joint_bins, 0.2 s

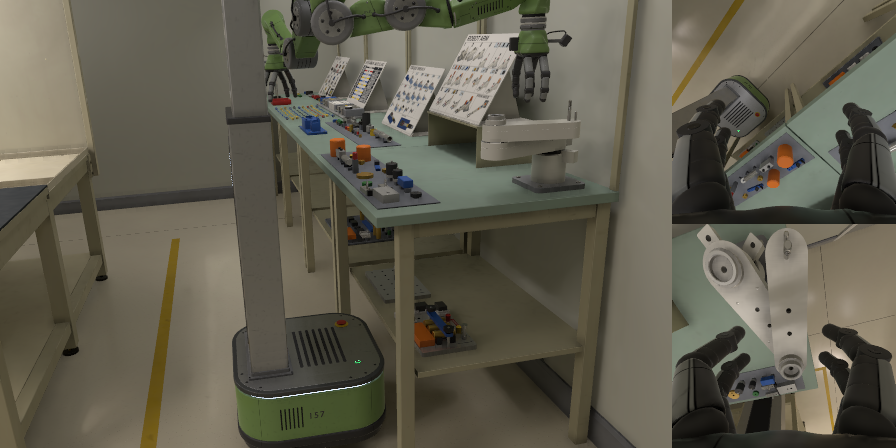R joints 13 6 80 19 131 133 -139, 561 -306 1037, 0 0 -100, -21 -98 0, 86, tips 18 -51 147, 18 51 147, -18 51 147, -18 -51 147. L joints 100 -31 73 72 115 154 -118, 23 536 990, 0 0 -100, 68 73 0, 126, tips 18 74 147, 18 -74 147, -18 -74 147, -18 74 147. Torso joints 804. Base. Camera -170 -1676 1196, 16 94 -30, 98 -18 -4

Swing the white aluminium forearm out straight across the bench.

128 128 128 128 128 128 128 175 128 128 128 128 128 128 128 128 128 128 128 128 128 128 128 128 128 128 128 255 128 128 128 128 128 128 128 128 128 128 128 128 128 145 109 131
